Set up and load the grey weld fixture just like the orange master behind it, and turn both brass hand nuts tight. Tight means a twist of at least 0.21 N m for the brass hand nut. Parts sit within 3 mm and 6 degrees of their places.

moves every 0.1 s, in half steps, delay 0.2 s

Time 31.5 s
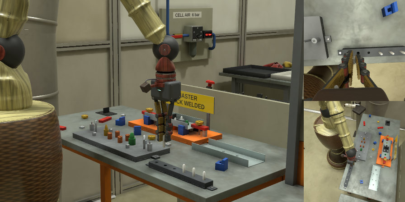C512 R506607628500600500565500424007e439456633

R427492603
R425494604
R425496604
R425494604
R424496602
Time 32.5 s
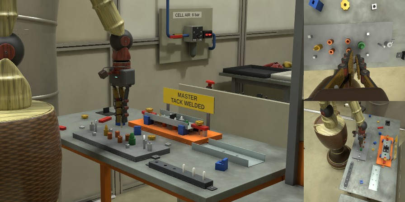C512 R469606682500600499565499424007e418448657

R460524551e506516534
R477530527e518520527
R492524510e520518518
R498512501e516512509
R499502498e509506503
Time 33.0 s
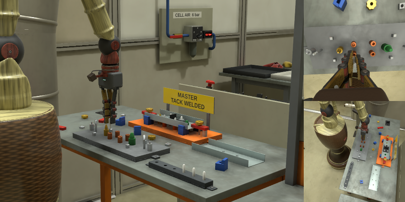C512 R460613694499600500565500424007e419451665

Re507504503
R498498497502500499500
hold
hold
hold
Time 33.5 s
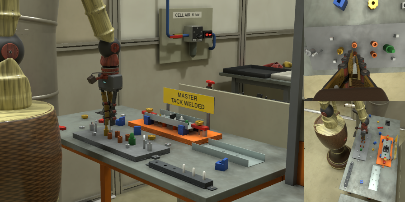C512 R460613694499600501565501424007e419452665

hold
R501498497
R501498494
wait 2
R499496498
hold
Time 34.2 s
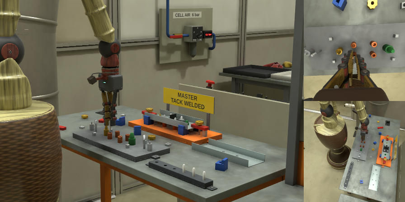C512 R460613694499600501565501424007e419452665

R499498498
R498504497
R498508497
R498508497
R499506498502500499500
R498504497
R498506497
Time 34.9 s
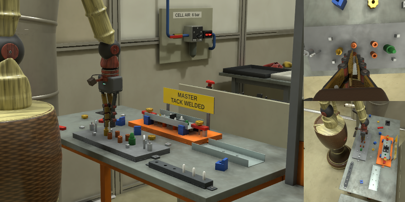C512 R460616693499600501565501424007e420453666

R498510497
R498512497
R498510497
R499506496
R499502496
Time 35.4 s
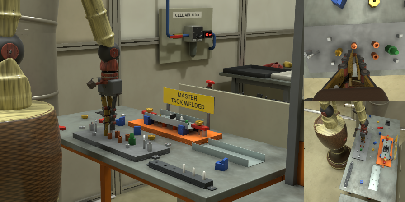C512 R460618693500600501565501424007e422455667

hold
hold
R498500497500500500511
hold
hold
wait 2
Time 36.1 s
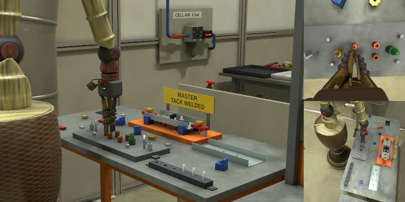C512 R460619693500600501565501424007e422455667

hold
hold
hold
R501472497
R501428497
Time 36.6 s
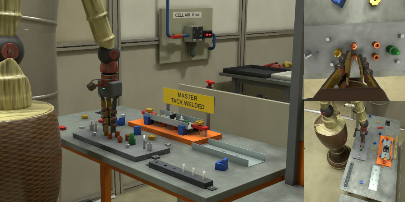C512 R460619693500600501565501424018e422455667

R516408474
R544428434
R568462401
R580486390
R581500387
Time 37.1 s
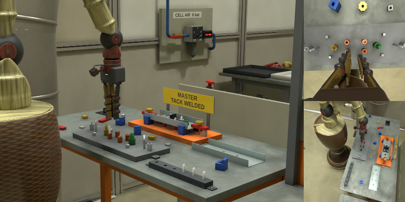C512 R467604682500600502565502424018e416447655

R578504387
R578504387
R575506386494500499500
R577508385
R581508387
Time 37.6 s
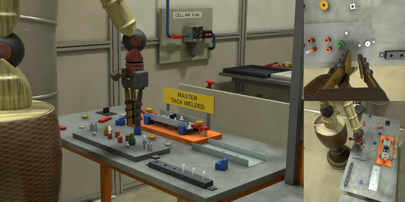C512 R488605654499600502565502424018e428450644

R581508387
R578508387
R578508387
R580510386
R576514391
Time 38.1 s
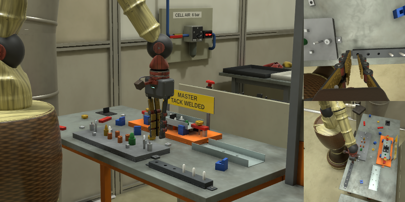C512 R509608625499600501565502424018e441458631

R568518404
R549526426
R529532454
R513530477
R504520492
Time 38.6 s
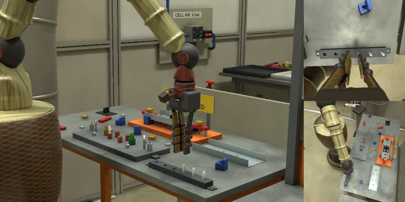C512 R524614604499600501565502424018e453468620

R499506498
hold
hold
hold
R498498501
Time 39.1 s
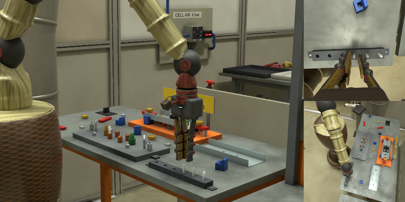C512 R525617603499600500565501424018e455470619

hold
R497498502
R496496505
hold
hold
hold
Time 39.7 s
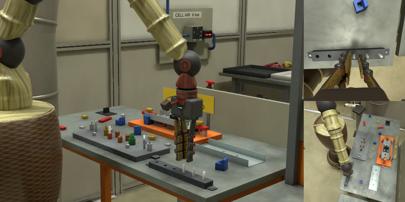C512 R525617603499600500565501424018e455470619

R497520499
R497540499
R496542501
R500524500
R496510501
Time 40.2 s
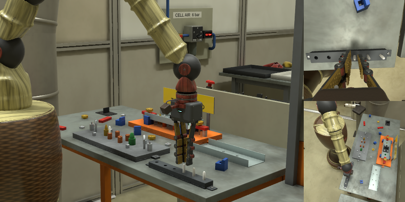C512 R524623603499600500565501424018e458474619

R496500501
hold
hold
hold
hold
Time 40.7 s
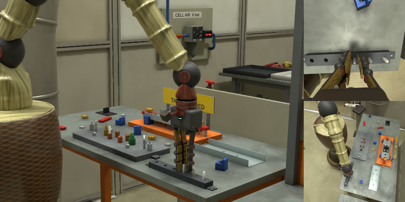C512 R525625603499600500565501424018e458475618

R498496501500500500489
hold
hold
R496496501
hold
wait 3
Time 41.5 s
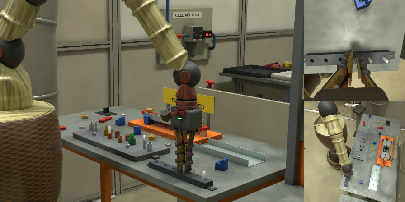C512 R524625603499600500565501424008e458475618

R498482501
R498454501
R498432501
R497430502
R497444502
R500462500
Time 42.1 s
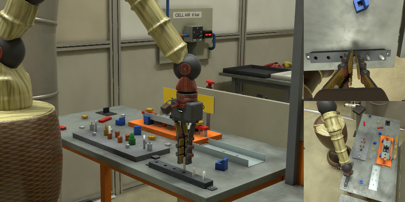C512 R525616603500600500565500424007e453469620

R499480498
hold
hold
hold
hold
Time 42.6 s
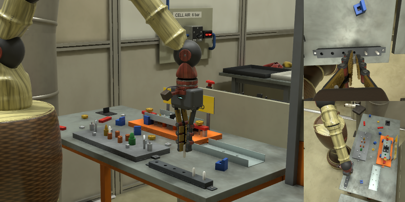C512 R525610603499600500565501424007e451466620

hold
hold
R496494501
hold
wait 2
R473492538
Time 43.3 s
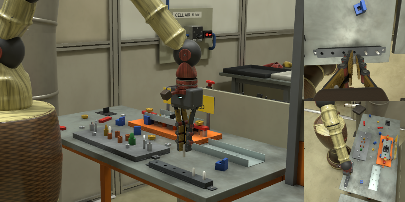C512 R524610603499600500565501424007e451466620

R445486576
R424480605
R420480610
R420488610
R423492608
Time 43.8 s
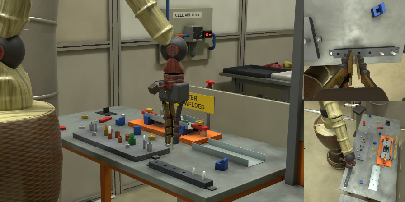C512 R511607622500600500565500424007e442458630

R423496610
R422496613
R419496613503500501500
R416498612
R419498613
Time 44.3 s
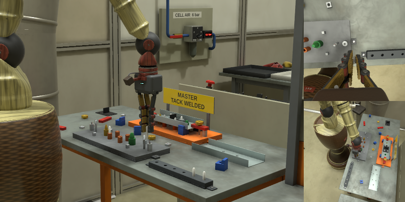C512 R492606650500600499565499424007e430452643

R423500610
R431506602
R438514587
R457524561
R476530533
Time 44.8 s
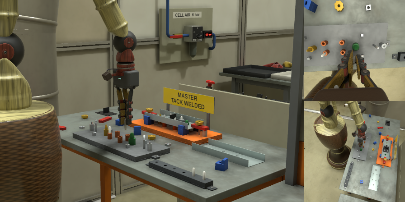C512 R473608677500600499565499424007e421450655

R491524511
R498514501
hold
R498498497503500501500
R499496498
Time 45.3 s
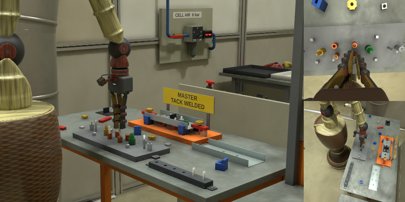C512 R470614682500600500565500424007e424453659

hold
hold
hold
R501498497
R501498494
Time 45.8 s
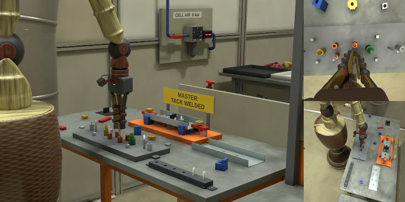C512 R470614682499600501565501424007e424452659

hold
hold
hold
R501502497
R501508497502500499500
R499510496
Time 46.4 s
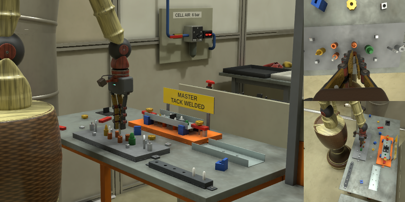C512 R470614681499600501565501424007e424453659

R499506496
R498504497
R499506498
R499510498
R498516497
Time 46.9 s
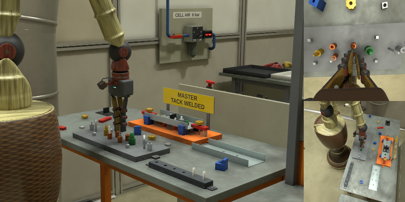C512 R471616681500600502565501424007e426454659

R501514497
R501508497
hold
R498500497
hold
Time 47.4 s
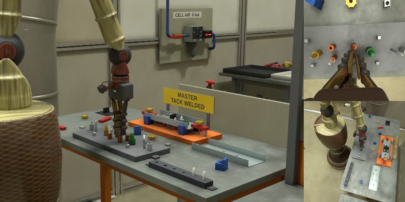C512 R471619681500600502565502424007e428456660

hold
R499500496500500500511
hold
hold
hold
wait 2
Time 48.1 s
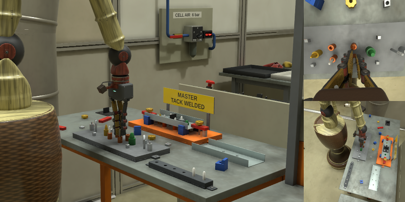C512 R470620681500600502565502424013e428456660

hold
hold
R499474498
R499432498
R514412478
R537428441
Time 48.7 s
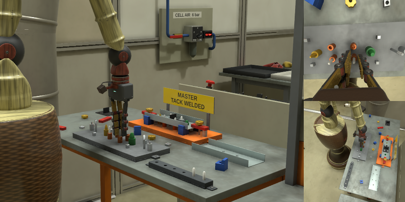C512 R471617681500600502565501424018e424453658

R561458408
R575484394498500501500
R577498390
R572506389
R572506389497500499500
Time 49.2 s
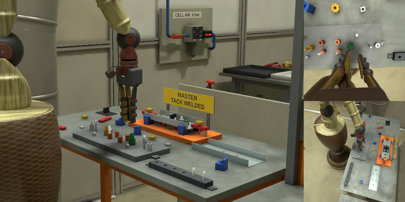C512 R483604663500600502565502424018e425449646

R573506390
R576508391
R576508391
R574508392496500501500
R575506394
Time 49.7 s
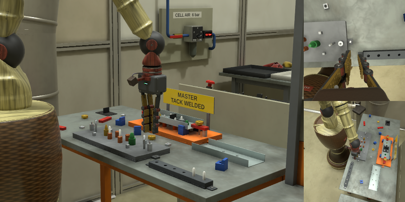C512 R503606635499600502565502424018e438456634

R574508392
R573510390
R568514396
R560518411
R546524433496500498500
